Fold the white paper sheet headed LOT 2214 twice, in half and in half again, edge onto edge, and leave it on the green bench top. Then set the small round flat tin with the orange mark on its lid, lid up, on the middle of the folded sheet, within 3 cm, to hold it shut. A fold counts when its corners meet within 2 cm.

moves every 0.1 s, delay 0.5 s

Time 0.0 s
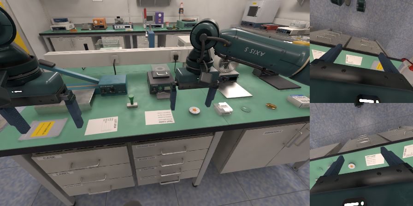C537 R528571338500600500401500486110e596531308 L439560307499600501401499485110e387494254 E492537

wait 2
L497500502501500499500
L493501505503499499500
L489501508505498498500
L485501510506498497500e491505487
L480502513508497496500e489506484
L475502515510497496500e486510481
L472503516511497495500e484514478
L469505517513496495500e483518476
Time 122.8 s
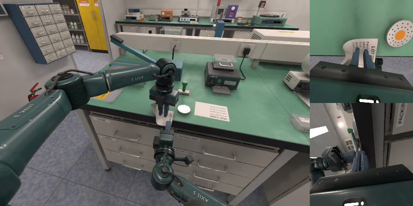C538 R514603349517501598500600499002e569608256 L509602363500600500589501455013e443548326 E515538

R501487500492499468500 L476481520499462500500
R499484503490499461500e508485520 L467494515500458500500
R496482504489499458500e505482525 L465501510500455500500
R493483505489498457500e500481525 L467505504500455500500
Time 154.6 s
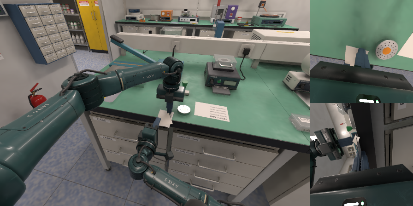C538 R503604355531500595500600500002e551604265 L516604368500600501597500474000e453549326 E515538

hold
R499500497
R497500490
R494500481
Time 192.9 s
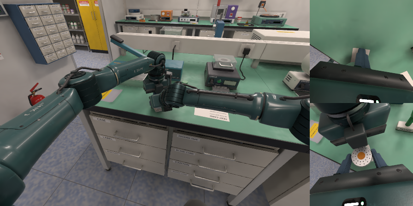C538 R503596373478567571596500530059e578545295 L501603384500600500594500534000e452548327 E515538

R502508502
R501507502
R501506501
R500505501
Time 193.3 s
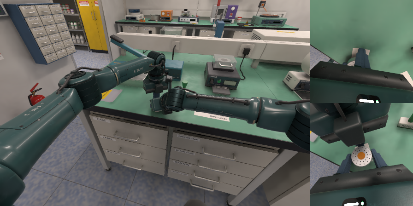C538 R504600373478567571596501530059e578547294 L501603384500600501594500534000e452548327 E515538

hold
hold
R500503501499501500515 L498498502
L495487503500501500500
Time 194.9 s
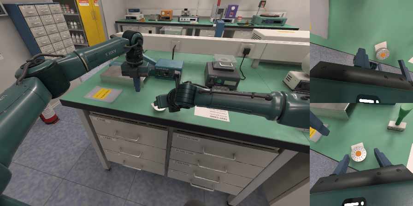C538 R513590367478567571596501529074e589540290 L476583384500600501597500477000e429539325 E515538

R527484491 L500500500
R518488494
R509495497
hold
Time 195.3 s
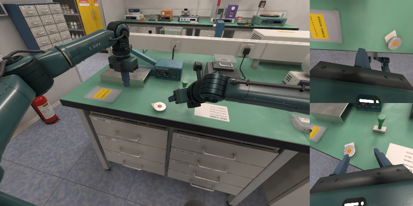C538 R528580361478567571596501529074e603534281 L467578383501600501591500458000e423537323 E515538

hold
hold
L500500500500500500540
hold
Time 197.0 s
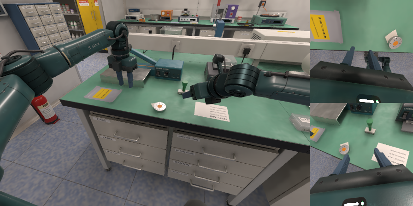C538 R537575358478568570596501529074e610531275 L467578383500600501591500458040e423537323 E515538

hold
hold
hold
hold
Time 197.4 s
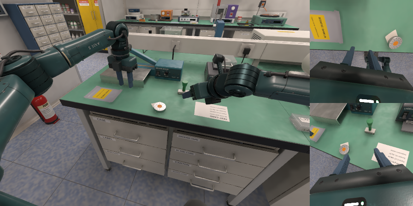C538 R537575358478568570596501529074e610531275 L467578383500600501591500458040e423537323 E515538

done
